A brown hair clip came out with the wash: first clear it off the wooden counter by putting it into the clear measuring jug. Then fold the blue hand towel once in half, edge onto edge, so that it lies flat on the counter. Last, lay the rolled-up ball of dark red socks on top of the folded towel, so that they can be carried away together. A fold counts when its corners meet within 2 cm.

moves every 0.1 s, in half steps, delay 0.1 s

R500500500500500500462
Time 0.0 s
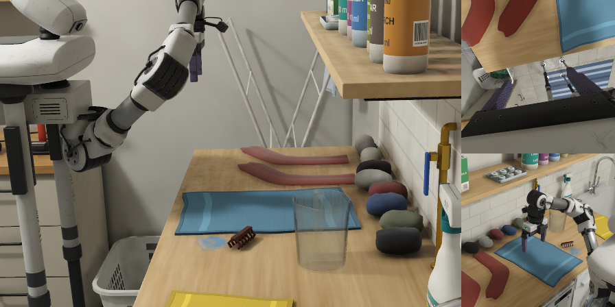C515 R474576739500600499494499400110e460562662

R503504487500506500500
R507512470500514500500
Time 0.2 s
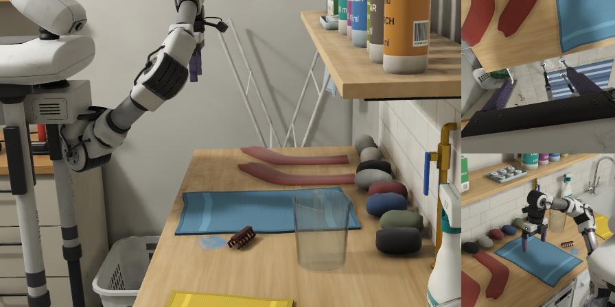C515 R475577738501600499492499400110e460562661

R512522449500524500500
R517528431500532500500
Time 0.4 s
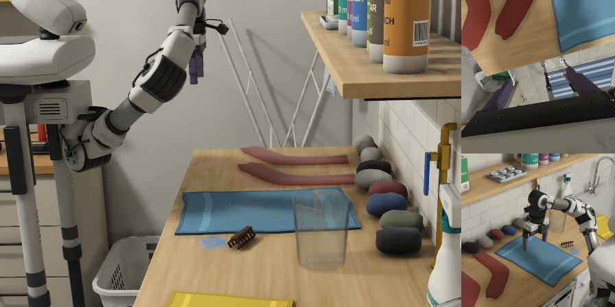C515 R475578734501600499487500401101e459563659

R520532419500536500500
R520534416500538500500e456526430
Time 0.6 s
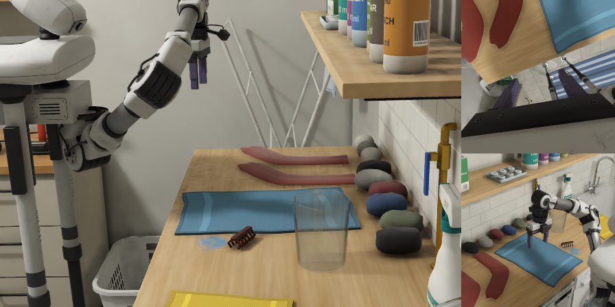C515 R477581727501600500474500403073e456565653

R519536417500540500500e452524435
R519534417500540500500e452526439
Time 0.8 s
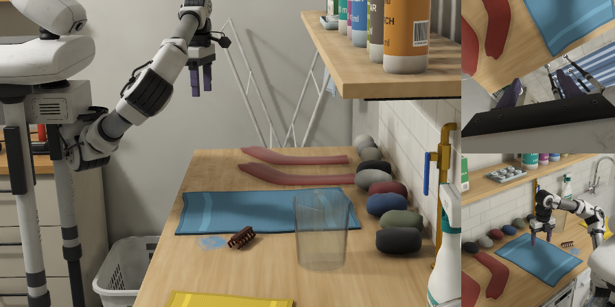C515 R479586715501600500457500410072e449569642

R520534416500540500500e453528445
R520534416498540501500e451526451
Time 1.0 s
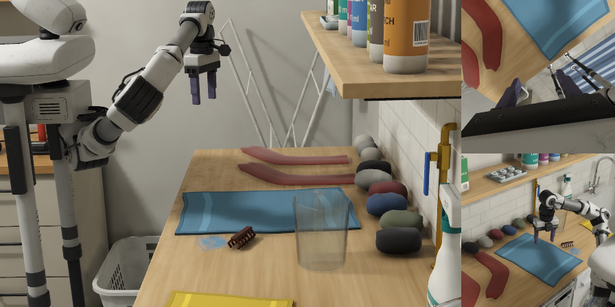C515 R481589709501600500448500415072e447571638

R520534416498540501500e451526455
R520534416500538500500e453526459
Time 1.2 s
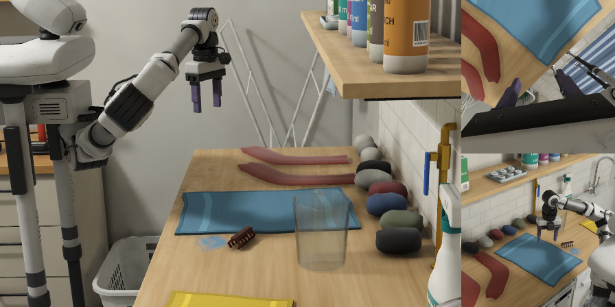C515 R484593697500600499433500426072e439575631

R520534416500538500500e445520462
R520534416500540500500e430496472
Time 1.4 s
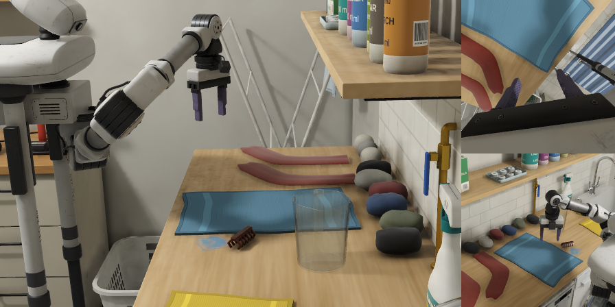C515 R485596691500600500425500433072e436577629

R520534416500540500500e435494477
R520534416500540500500e449506479
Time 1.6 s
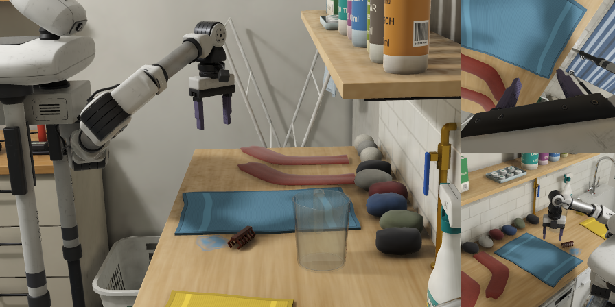C515 R487600682500600500416500445072e429577625

R520536416500540500500
R520536416499538498500
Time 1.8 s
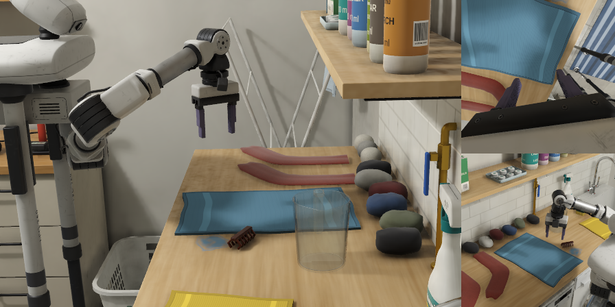C515 R490605670500600500408500462072e421579622

R519534417499538498500
R520534416498540501500
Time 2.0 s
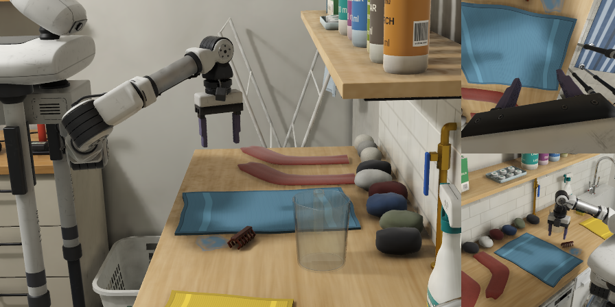C515 R491607664500600500404500471072e419580621

R520534416498540501500
R520534416500540500500
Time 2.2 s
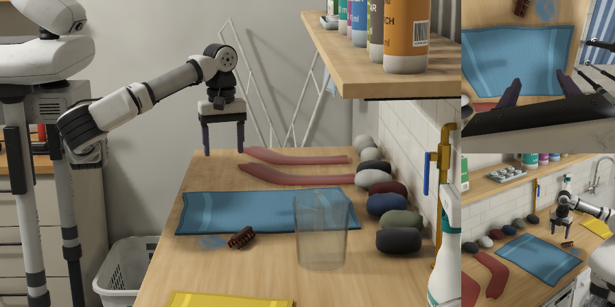C515 R493611655499600500401499486072e417582620

R520536416500538500500
R520540416500538500500
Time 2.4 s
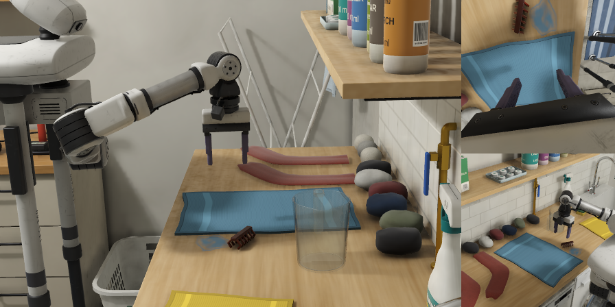C515 R496616643499600500400499504072e414585618

R521548418499540498500
R521556418499540498500
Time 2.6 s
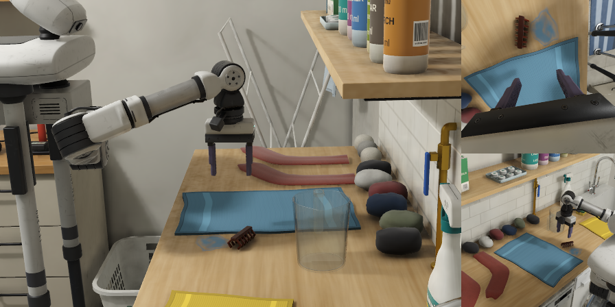C515 R497619637500600501401499515072e414586618

R519566421498538501500
R519572426500534500500
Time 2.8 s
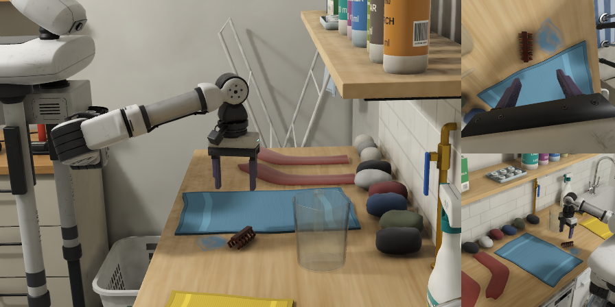C515 R499625628500600500404500530072e413588616

R514566439499528498500
R510550457499520498500
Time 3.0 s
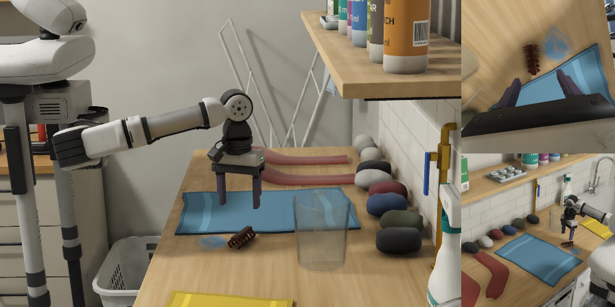C515 R501633620500600501409499541072e413592615

R505528475498512501500
hold
